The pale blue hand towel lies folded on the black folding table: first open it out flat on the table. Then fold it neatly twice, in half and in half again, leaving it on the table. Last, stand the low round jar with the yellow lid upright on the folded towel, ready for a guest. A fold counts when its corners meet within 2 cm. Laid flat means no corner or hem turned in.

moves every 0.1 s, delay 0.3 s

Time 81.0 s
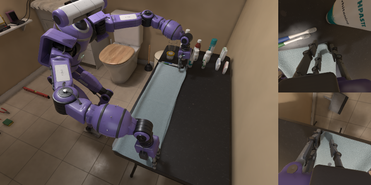C546 R511697325518598492409519537038e420622356 L587697511510599496592490463038e510618557

R499460511500490502500 L487461494501510501500
R498467515500486503500 L480467493501514501500e496482510
R499476518500484504500 L477475492501516501500e495483512
R499482518500483504500 L476481493502517502500
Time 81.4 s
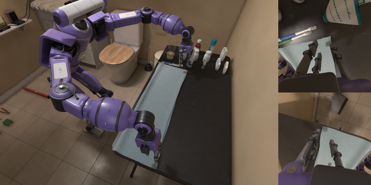C546 R511682327517598493407519531043e420617356 L585683510510599497590490458041e509612558

R498486518500484504500 L476486492502517502500
R497489518500484504500e502492501 L475489492502516502500
R496492519500484504500e502493501 L475492492501516502500
R496493519500484504500e501495501 L475493493501517502500
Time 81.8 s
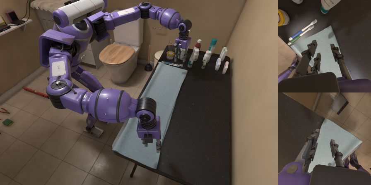C546 R510672335513599496401514507044e420613356 L575672507507600497577492436044e507605563

R497494518500483503500 L475494493502517502500
R496496518500483504500 L474497492502516503500
R496497518500484504500 L475497493502516502500
R496498519500484504500 L475498493501517502500
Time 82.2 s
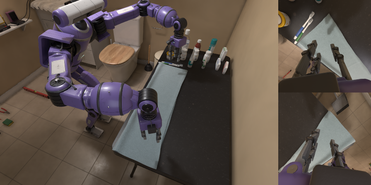C546 R508668343508600498402508482044e420609356 L563668504505600498558495419044e504602567

R496498519500484503500 L474498493501517502500
R495499519500484503500 L474499494502516502500
R496499513500489503500 L482500496501511502500
L493500498
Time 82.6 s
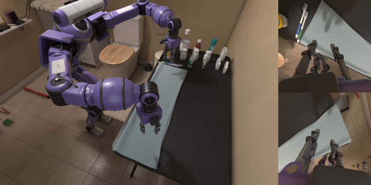C546 R507667351503600499410502457044e421609357 L552667500502600499535499406044e503601570

hold
R501501500 L500500500500500500500
hold
L501500500
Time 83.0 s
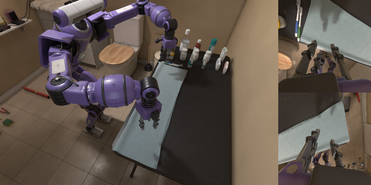C546 R505667356500600499416500446044e421609357 L546667499501600501523500403044e502601571

L515501497500504498500
L534503493499509496500e508503485
L545506492498512495500e509503482
L548508493498513493500
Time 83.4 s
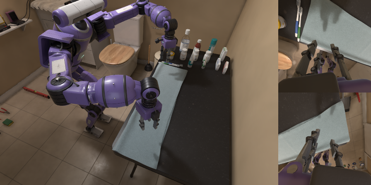C546 R505667356500600499416500446044e421609357 L547667499501600501522500402044e502601571

L546512495498513492500
L545515496498513492500
L544519497498514491500
R500500500 L542522499499514490500
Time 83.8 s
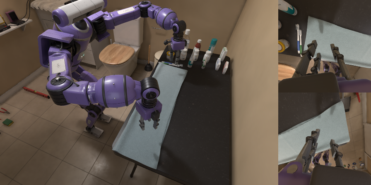C546 R505667356500600499416500446044e421608357 L566670495509600497503497400044e506603563

L538525502499514490500
L534527504500514490500e503513493
L529532505500512490500
L524536506500511491500
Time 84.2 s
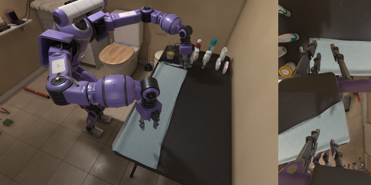C546 R505667356500600499416500446044e421608357 L585679495520598492481496402044e510610556

L515532505500508493500
R500500500500499500500 L506522503
L501513500
L500510500
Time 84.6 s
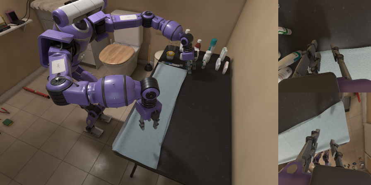C546 R505667356500600499416500446044e421609357 L597693497530595488464499407044e511618553

L498507501
L495503503
L492501504
L492500505
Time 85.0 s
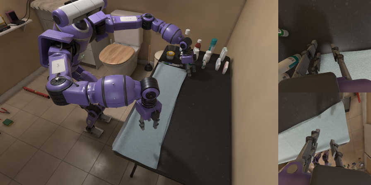C546 R505667356500600499416500446044e421608357 L597699497532594487463500407044e511622553

L494492503
L496480501
L488470497500500501500e497481509
L475467494501500503500
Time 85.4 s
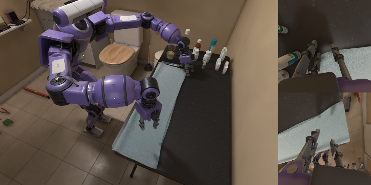C546 R505667356500600499416500446044e421609357 L594699499532594487462500407044e510621557

L464471492502500504500
L457478491502500505500
L453484490503500506500
L452487488503500507500e496486507
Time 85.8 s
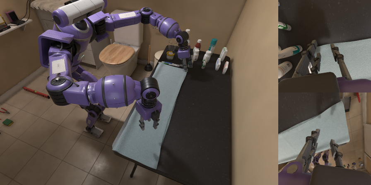C546 R505667356500600499416500446044e421609357 L586686497530595488463500407044e508614561

L452490487502500507500
R500500501 L452492486502500507500
R510504511500496500500 L452494483503500507500
R522510525500489500500 L453496480503501507500
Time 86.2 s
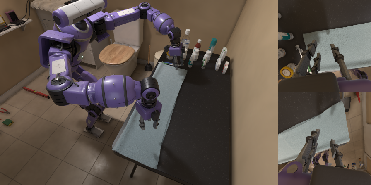C546 R505667356500600499416500446044e421609357 L566679492523597492463501407044e506607567

R530513533500485500500 L455499477502501507500
R531513534500485500500e530506515 L456501474502500506500e508496483
R530513534500485500500e532505518 L457502470502500506500
R530513534500485500500 L459503468502501506500
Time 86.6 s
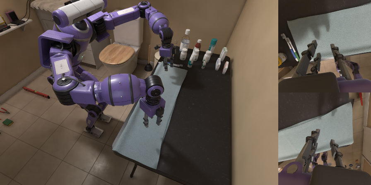C546 R512670363500600500423500437044e426610359 L545676485514599495462501407044e505605566

R530514534500485499500 L462505467502501505500
R530514534500484499500 L463507467502501504500
R530512534500484499500 L465508465501501504500
R530512534500485500500 L467510464501501504500
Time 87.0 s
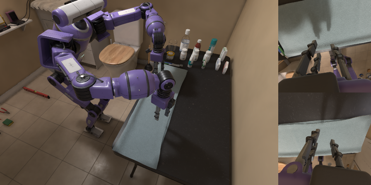C546 R525675379499600500439500420044e440614367 L526677471506600498462500408044e509604557

R521509523500490500500 L477508475
R508504509 L491504490
hold
R499499500500500499500
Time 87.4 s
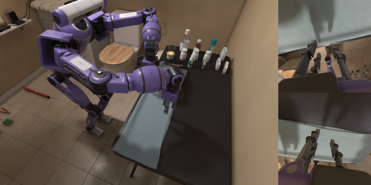C546 R538681394499600500460500409044e454618379 L511681456501600501460501408044e513608541

R500500499
L501500500500500501500
hold
R500500499
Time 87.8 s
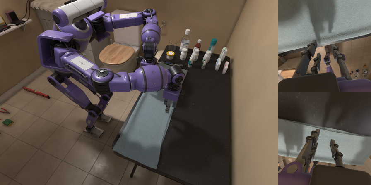C546 R539681394500600500461500408044e456618381 L510681455501600500461501408044e513608538

hold
hold
R504505514 L498505484e501499483
R508511529 L495511469
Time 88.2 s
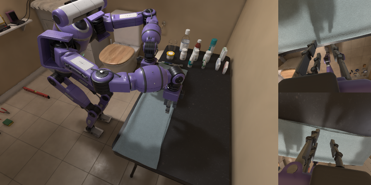C546 R539681394500600500461500408044e456618381 L511681455500600500461500408044e513608538

R509516533 L494515465
R509520529 L494519468
R509520527 L493520471499500499500
R508521524 L492521476
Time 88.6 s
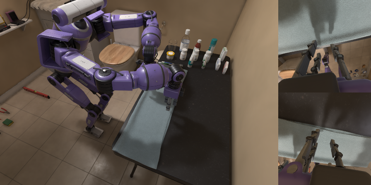C546 R541684402500600500461500408044e458619384 L509685446500600501460500408044e514609531

R507520517 L494520483
R505518511 L496518489
R502514505 L497514494
R500510502 L499510498
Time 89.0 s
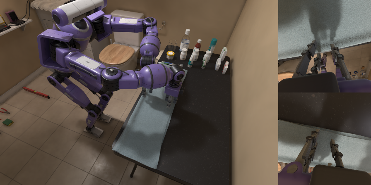C546 R545694413500600500461500408044e463624391 L506694434500600500460501408044e513616518

R500508500 L500508500e501501501
R500508500 L500508501
L500505500
hold
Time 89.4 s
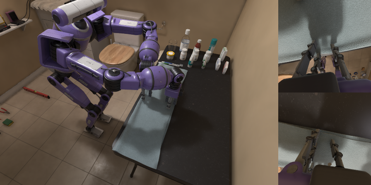C546 R546699415500600500461500408044e465627394 L505699432500600500461500408044e513620514

hold
R500502499500500500493 L500502500500500500493
hold
R500502500499500500493
hold
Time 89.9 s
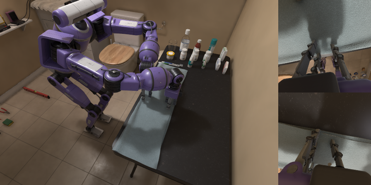C546 R546701415500600500461500408044e465629394 L505701432500600500461500408044e513620514

R500501500500500500497
hold
L500502500500500501497
hold
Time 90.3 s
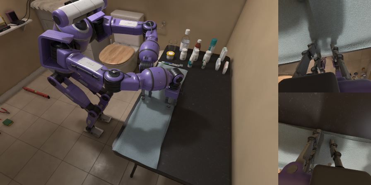C546 R546701415500600500461500408037e465629394 L505701432501600500461500408039e513620514

hold
hold
R500502500500500500494 L500502500500500500495
hold
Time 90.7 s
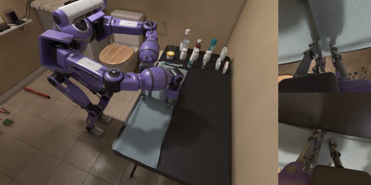C546 R546701415500600500461500408035e465629394 L505701432500600500461500408035e513620514

R501502499 L500502500499500500497
hold
L500502500500500500500
hold
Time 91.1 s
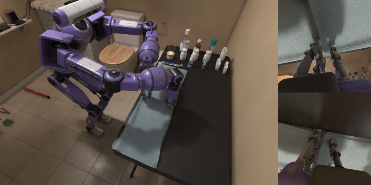C546 R546701415501600500461500408035e464629393 L505701432500600500461500408029e513620514

R500502500500500500493 L500502500500500500494
hold
hold
R499501500500500500497 L499503500
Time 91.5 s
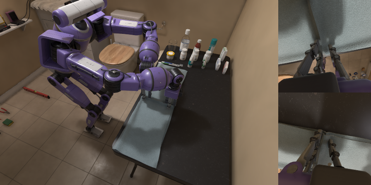C546 R546701415500600500461500408027e465629394 L505701432500600500461500408026e513620514

hold
hold
R501502500500500501495 L500502500500500500492
L500503500
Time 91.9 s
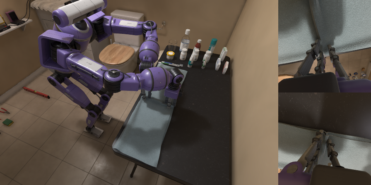C546 R546701415501600500460500408020e464629393 L505701432500600500461500408023e513620514

R500502499500500500493 L500504500500500501490
R500503499
R500503499500500500495 L499504500500500500491
R501503500500500500495 L500505500500500500493
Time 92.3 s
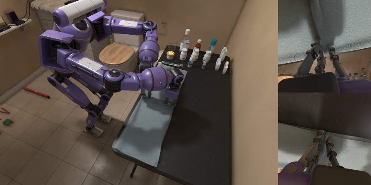C546 R546701415500600500460500408013e465629394 L505701432501600500461500408021e513620514

L499505500500501500495
L499504500500501500495
hold
R501503499
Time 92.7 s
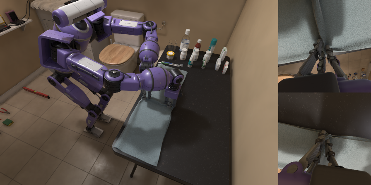C546 R546702415500600500460500408007e465629394 L506701432500600500461500408008e513620514

R501497499 L499498501
R501486499 L500488500
R501477500 L500479500
R500473500 L499474500
R500473500 L499474501
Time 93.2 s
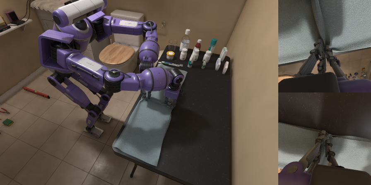C546 R545701415500600500460500408007e465629394 L505700432501600500460500408005e513620514

R501473500 L500474500e499483500
R501479500 L500481500
R501488500
hold
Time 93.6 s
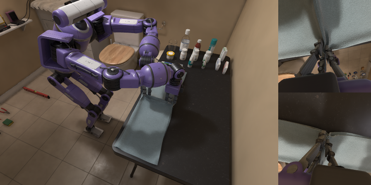C546 R545691415500600500460500408005e464624392 L506690432501600499460500408005e513615516

L500500500
hold
hold
hold
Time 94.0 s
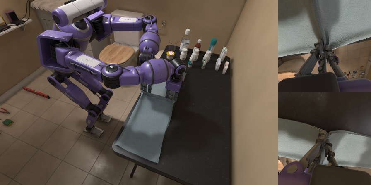C546 R545685415500600500460500408005e464621392 L506685432501600500460500408004e513611516

hold
R500486500 L501486500501499501500
R499470500 L501471500
R497460501499501499500 L500461501500501501500
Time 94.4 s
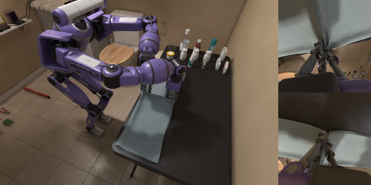C546 R545685415500600500460500408005e464621392 L506685432501600500460500408005e513611516

R496457501499502500500 L499458503500502501500
R495454500500504500500 L499456504500504500500e498475505
R494453499500506500490 L499455506500506500490
R492453497500508501500 L498453509501508500500
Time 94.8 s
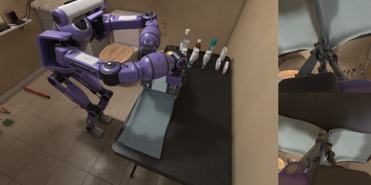C546 R545672415501600499459500409005e464615391 L506672433500600500460500408004e513606516

R491453498500510501500 L498454511501510500500
R490455499500511500500e494474499 L498455512501512501500e498490503
R488455499500513500500 L498456513501513501500e495479510
R484456498501515500500 L498458515501514500500
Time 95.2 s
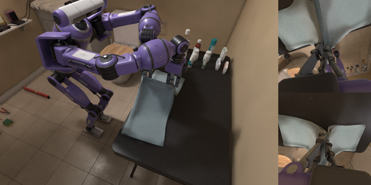C546 R542651415500600500450500413005e462605390 L505651436500600500450500413003e511596520

R481457498501516499500e486475492 L498458516501515499500
R479462498501517499500e482474490 L499463517502516499500
R479466499501517499500e480473490 L499466517502517499500e492480510
R478469500502517499500e479475490 L499469516502517498500e490476512
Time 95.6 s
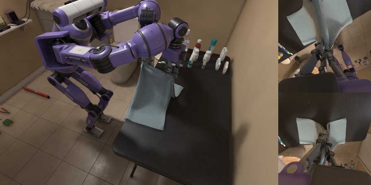C546 R535632414501600500433501426003e459594389 L504632442500600500433500426001e509587524

R477471501502518498500e480480490 L498471516502517498500e493482511
R477472502501518498500 L498473515502517499500e495489509
R478475503501517499500 L499476515502517499500e495490508
R478477505501517499500 L499477515501517498500e493487511
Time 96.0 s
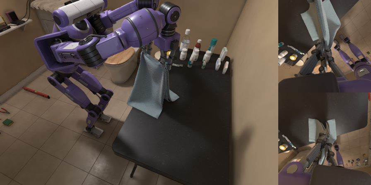C546 R526617414504600501416504445003e450583384 L504617449503600502416504446000e506579529

R476478507501518498500 L497478515501517498500e492486513
R474479509501518498500 L496479514501517498500e493488511
R474481510501518498500 L497480514501517498500e495493510
R473482511501518498500 L498482513501517498500e496495510
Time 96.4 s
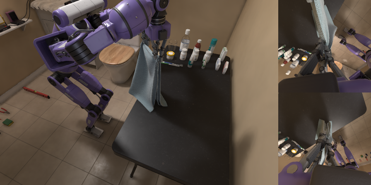C546 R516606416507600501405508469003e442577380 L503606456506600502405507469000e503573534

R472483511500517499500 L498484513501517498500
R470484512500517499500 L496484513501518498500
R469485513500518498500 L495485512500518498500
R469486513500518499500 L495486512500517498500
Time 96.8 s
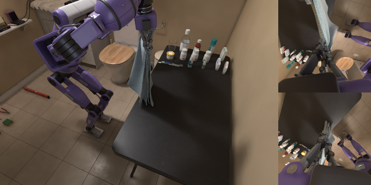C546 R504598421512599500401512495003e434572377 L502598462510600500401510495000e501570538

R469487513500517500500 L495487512500517499500
R471490514500516500500 L495490511500516499500
R475492514500514500500 L495492510501514500500
R484496508500509501500 L497495506501508500500
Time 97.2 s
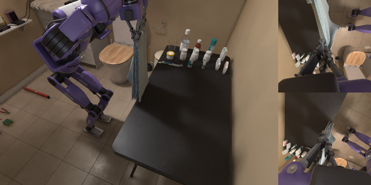C546 R490591427514599496403515521003e428567376 L500591467513599497403513521000e500569543

R494499502 L500499502
hold
hold
hold
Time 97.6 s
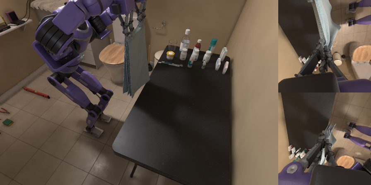C546 R481588432514599494408515537003e424563377 L498588470513599495408514536000e500569546

hold
hold
hold
R514508492500501501500 L513509495501501500500
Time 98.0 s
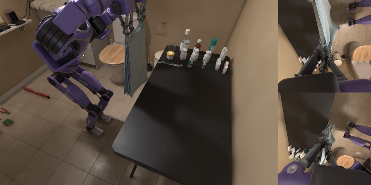C546 R482588432514599495408515537003e424563377 L498588470512599495408513536000e500569546

R527517486 L526518490e503504498
R534523483 L534523487501501500500e501502499
R534523484 L534522487e504506496
R532522485 L533522487e507511492
